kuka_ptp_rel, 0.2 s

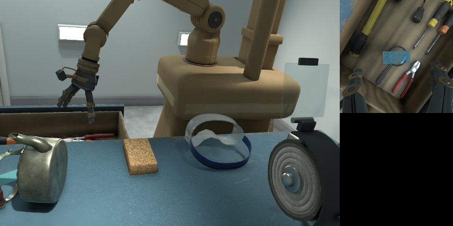R joints -12 59 84 14 25 42, 472 119 155, 25 18 -95, 59 -81 0, 106, tips 0 -68 120, 10 67 120, -10 67 121. Torso joints 453. Camera 470 925 564, -30 -85 -44, -95 27 12

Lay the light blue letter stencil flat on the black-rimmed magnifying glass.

END
